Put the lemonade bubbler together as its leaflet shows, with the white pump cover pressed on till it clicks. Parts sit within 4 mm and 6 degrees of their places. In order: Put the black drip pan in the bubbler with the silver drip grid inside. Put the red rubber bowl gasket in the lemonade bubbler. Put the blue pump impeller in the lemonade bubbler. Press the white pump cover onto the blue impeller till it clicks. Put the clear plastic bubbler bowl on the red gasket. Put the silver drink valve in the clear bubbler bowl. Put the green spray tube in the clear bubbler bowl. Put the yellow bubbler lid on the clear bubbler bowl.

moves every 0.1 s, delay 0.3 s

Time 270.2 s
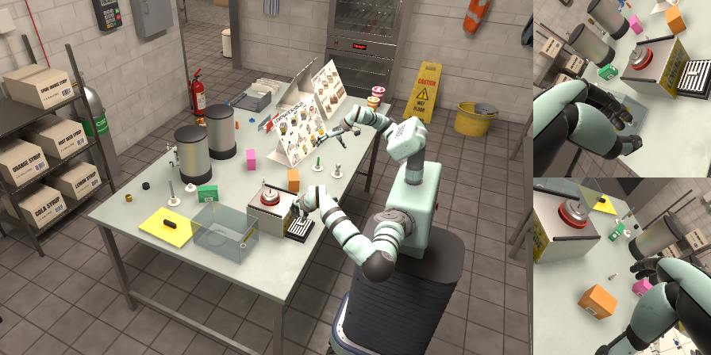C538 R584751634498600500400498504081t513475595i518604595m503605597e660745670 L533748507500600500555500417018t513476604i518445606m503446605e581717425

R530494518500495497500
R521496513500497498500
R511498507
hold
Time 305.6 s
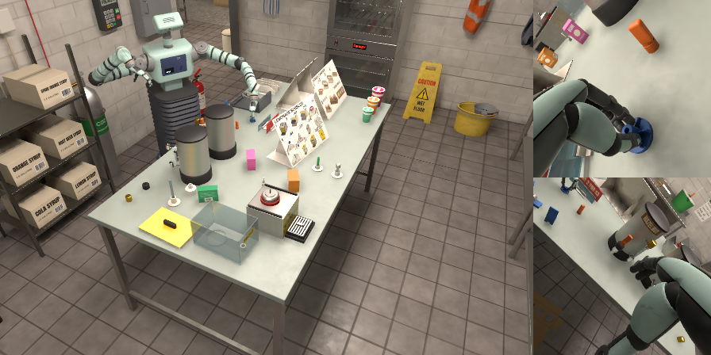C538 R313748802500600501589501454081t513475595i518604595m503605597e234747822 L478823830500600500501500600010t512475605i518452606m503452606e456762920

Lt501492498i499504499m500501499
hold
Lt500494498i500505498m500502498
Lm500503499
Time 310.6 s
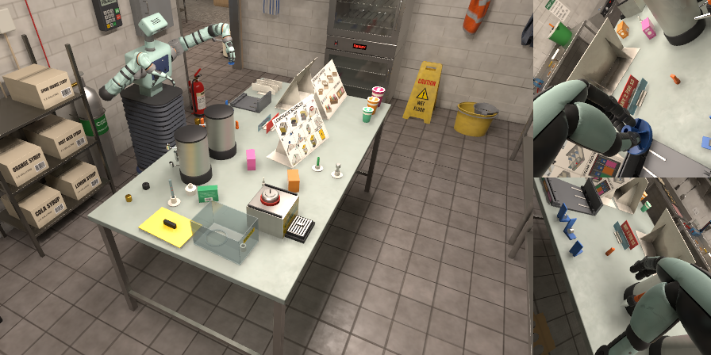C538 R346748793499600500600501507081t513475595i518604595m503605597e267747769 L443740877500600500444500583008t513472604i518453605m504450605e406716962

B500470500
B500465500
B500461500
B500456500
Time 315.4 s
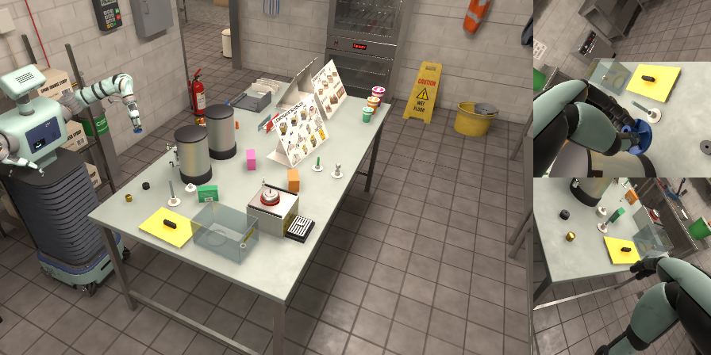C538 R247748564499600500599501510081t513475595i518604595m503605597e170747534 L341739651500600500441500581008t512472605i517453605m504450605e300716732

B507455503
B505464503
B504474502
B503484501
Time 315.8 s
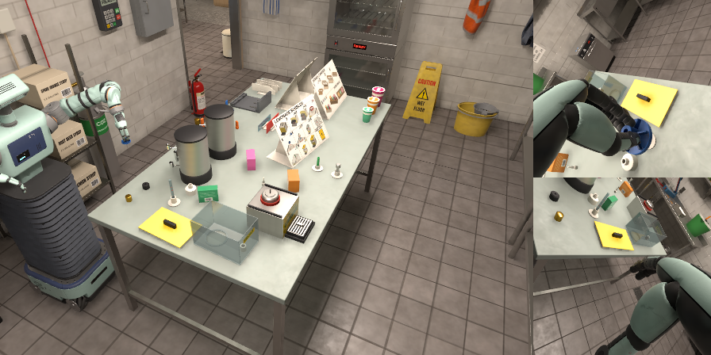C538 R242748537499600501599501511081t513475595i518604595m503605597e165747511 L334739625500600500440500580008t512472605i517453605m504450605e294716711

hold
B501496504
B503490510
B506483516
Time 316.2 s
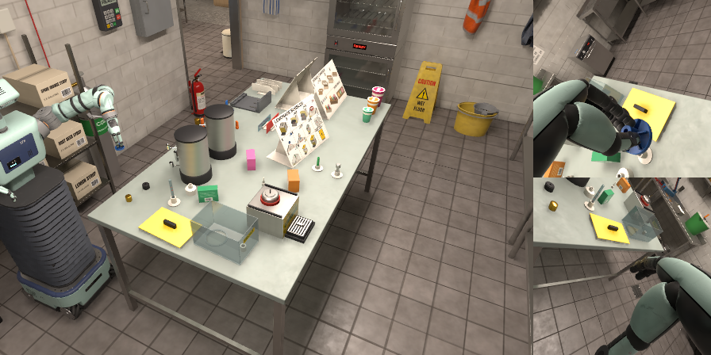C538 R240748530500600501599500512081t513475595i518604595m503605597e164747503 L332739618500600500440500580008t512472605i517453605m504450605e291716704

B509477522
B511470528
B513464533
B515458538
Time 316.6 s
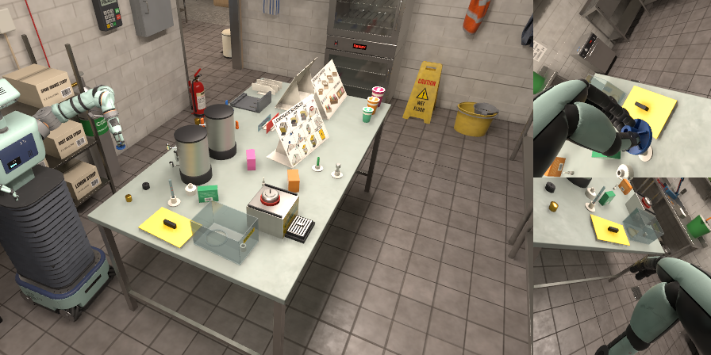C538 R244747528499600500599501515081t513475595i518604595m503605597e170747495 L333739620500600499437500578008t512472605i517453605m504450605e288716701

B517454543
B520449548
B521445552
B523442555
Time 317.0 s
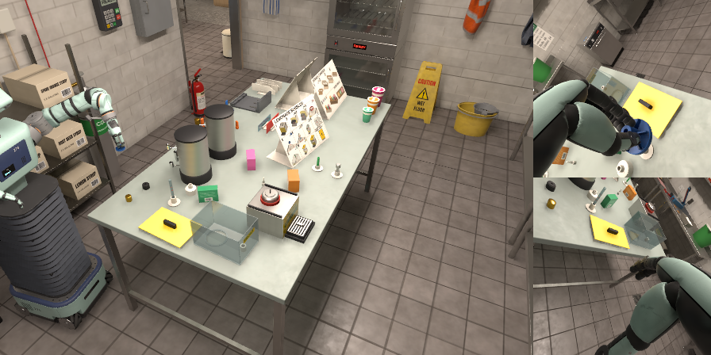C538 R257748515499600500596501528081t513475595i518604595m503605597e186747475 L334739617500600500428500569008t512472605i517453605m504450605e280716693

B524439557
B525437559
B525436560
B525435561
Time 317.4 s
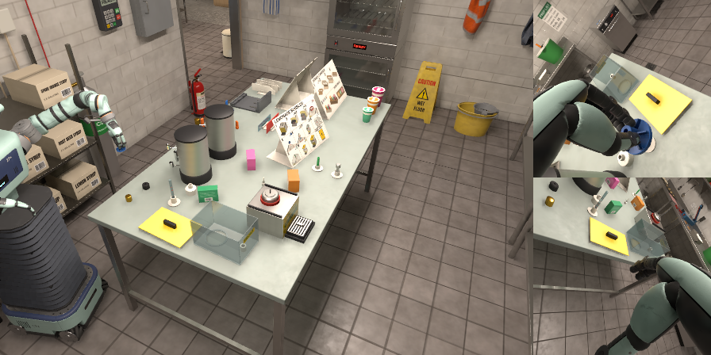C538 R275748503499600500591501542081t513475595i518604595m503605597e214747450 L335739615500600500418500558008t512472605i517453605m504450605e269716681

B526434561
B526435560
B525437559
B524440557
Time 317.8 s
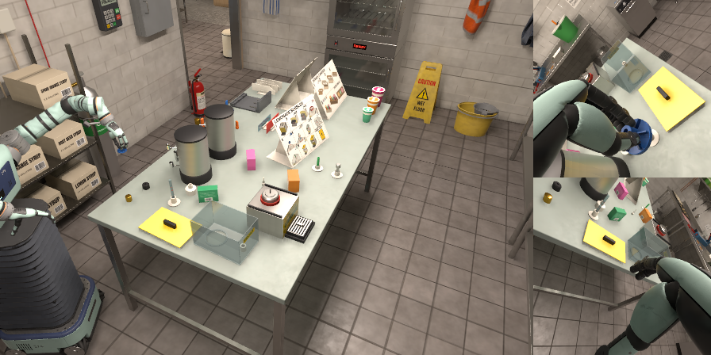C538 R299748491499600500581501558081t513475595i518604595m503605597e250747428 L337739613500600500409500541008t512472605i517453605m504450605e260716666

B522443554
B521446551
B519449547
B517454542
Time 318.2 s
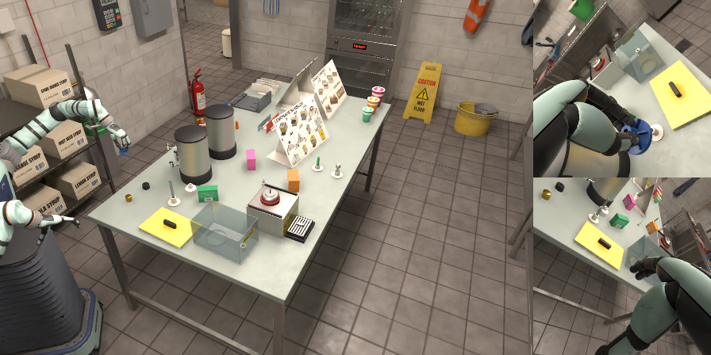C538 R325748485499600500570501572081t513475595i518604595m503605597e287747414 L340739611500600500403500524008t512472605i517453605m504450605e255716650

B515460538
B513465533
B511471527
B508477521
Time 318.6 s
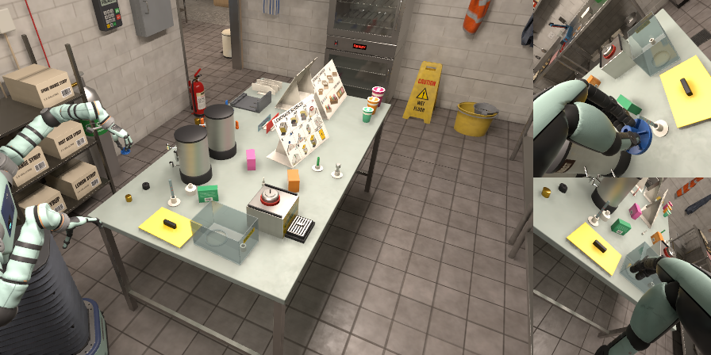C538 R345748483499600500559500581081t513475595i518604595m503605597e316747408 L342739610500600500400500510008t512472605i517453605m504450605e252716637

B506484515
B503490509
hold
B503497500
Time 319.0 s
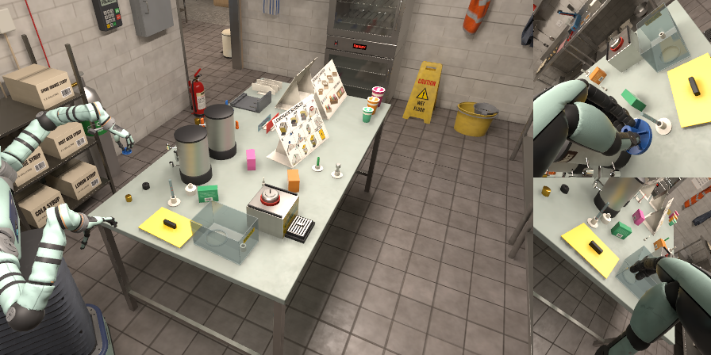C538 R357748484499600500552501585081t513475595i518604595m503605597e331747407 L344739611500600500400500502008t513472605i517453605m504450605e251716631

B506493499
B509488499
B513484499
B517479498
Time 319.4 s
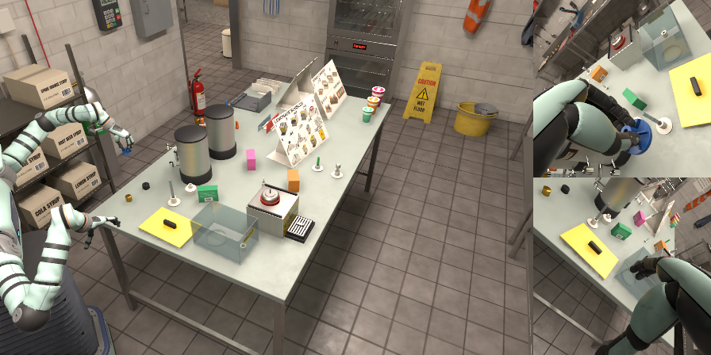C538 R358747483500600500551500586081t513475595i518604595m503605597e334747406 L344739610501600500400501501008t513472605i517453605m504450605e254716629

B520474498
B522471498
B525467498
B529463497
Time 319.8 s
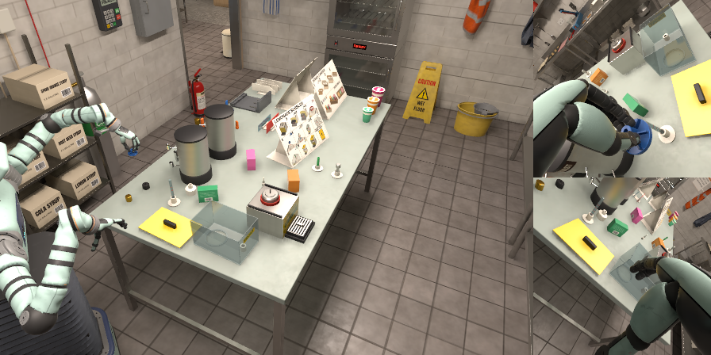C538 R368748479499600500552501586081t513475595i518604595m503605597e344747401 L355739606500600500400500502008t513472605i517453605m504450605e265716624

B531459497
B534456497
B536453497
B538451497
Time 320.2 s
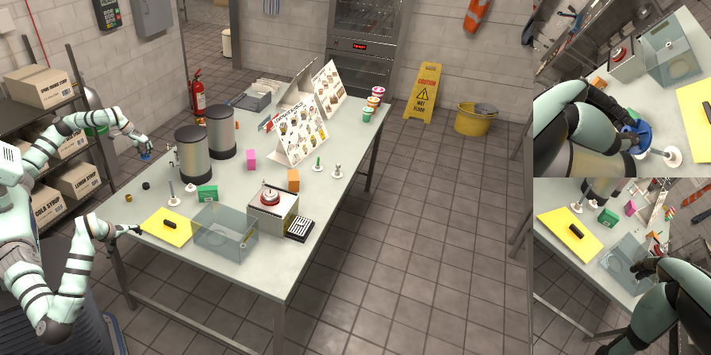C538 R388748469499600500553501585081t513475595i518604595m503605597e362747392 L376739596500600500400500502008t513472605i517453605m504450605e285716616

B539449496
B541447496
B542445496
B542444496
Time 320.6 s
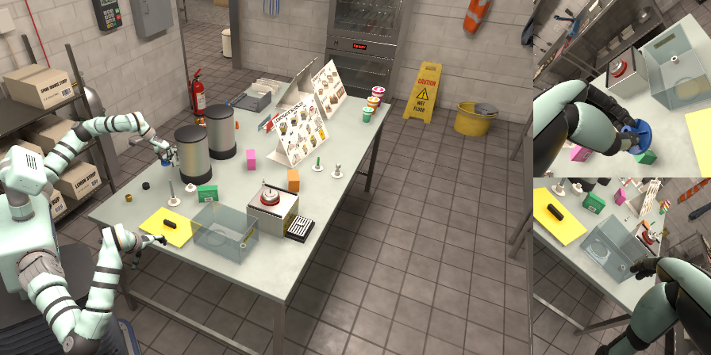C538 R410748458499600500553501585081t513475595i518604595m503605597e386747379 L399739585500600500400500503008t513472605i517453605m504450605e312716605

B543443496
B544443496
B544443496
B543444496
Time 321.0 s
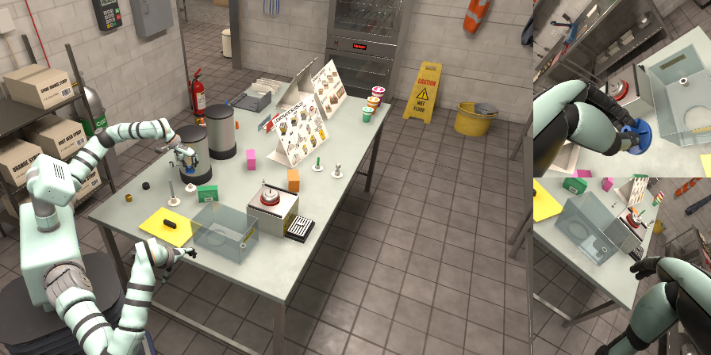C538 R438748443499600500554501584081t513475595i518604595m503605597e414747365 L429739571500600500400500505008t513472605i517453605m504450605e342716591

B543445497
B542446497
B540447496
B539449496
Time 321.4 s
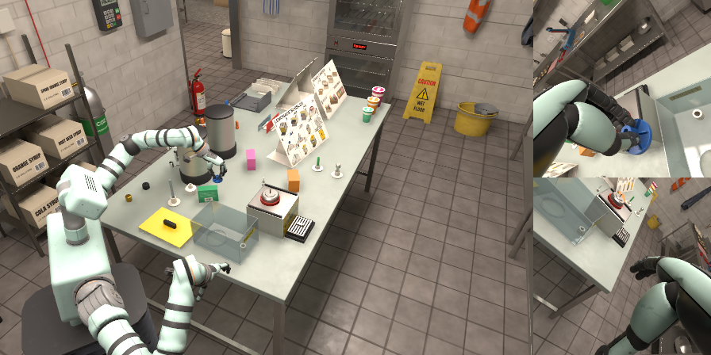C538 R467748428499600500555501583081t513475595i518604595m503605597e441747350 L459739555500600500400500506008t513472605i517453605m504450605e372716577

B537452497
B535454497
B533457497
B531460497
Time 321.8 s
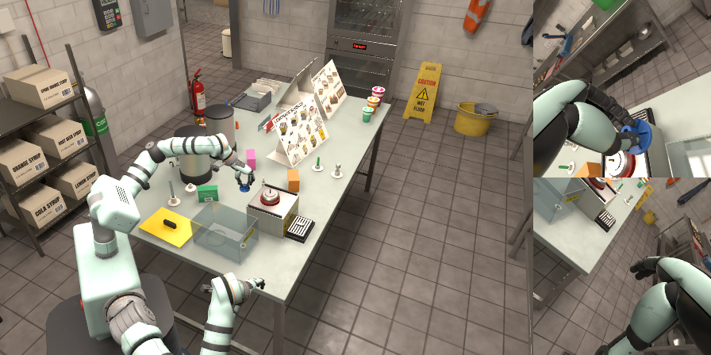C538 R497748412499600500556501583081t513475595i518604595m503605597e466747337 L490739539500600500400500507008t513472605i517453605m504450605e399716564

B528464497
B525468498
B522471498
B518475498
